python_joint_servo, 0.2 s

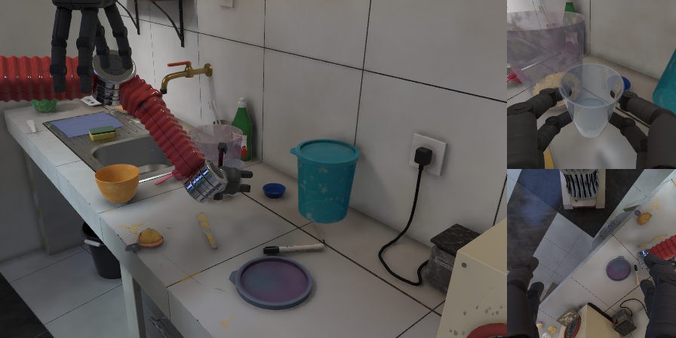R joints 120 -5 -73 58 107 -115 -19, 465 80 504, 0 0 -100, 0 100 0, 126, tips 18 -74 147, 18 74 147, -18 74 147, -18 -74 147. L joints 92 38 -127 75 -134 95 43, 593 529 119, 12 91 -40, 99 -13 -1, 47, tips 18 31 147, 18 -33 147, -18 -31 146, -18 29 146. Torso joints 458. Camera 771 -553 654, -10 90 -42, 99 12 1
right.servo_j([2.089, -0.081, -1.278, 1.014, 1.873, -2.014, -0.338])
right.gripper.move(0.126)
right.move_thumb(0.018, -0.074, 0.147)
right.move_index(0.018, 0.074, 0.147)
right.move_middle(-0.018, 0.074, 0.147)
right.move_ring(-0.018, -0.074, 0.147)
left.servo_j([1.606, 0.656, -2.224, 1.309, -2.347, 1.662, 0.758])
left.gripper.move(0.047)
left.move_thumb(0.018, 0.031, 0.147)
left.move_index(0.018, -0.033, 0.147)
left.move_middle(-0.018, -0.031, 0.146)
left.move_ring(-0.018, 0.029, 0.146)
torso.move(0.458)

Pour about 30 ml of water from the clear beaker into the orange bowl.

right.servo_j([2.089, -0.080, -1.278, 1.015, 1.873, -2.013, -0.337])
left.servo_j([1.618, 0.666, -2.211, 1.351, -2.325, 1.711, 0.785])
left.gripper.move(0.032)
left.move_thumb(0.018, 0.016, 0.143)
left.move_index(0.018, -0.011, 0.141)
left.move_middle(-0.018, -0.009, 0.141)
left.move_ring(-0.018, 0.009, 0.141)
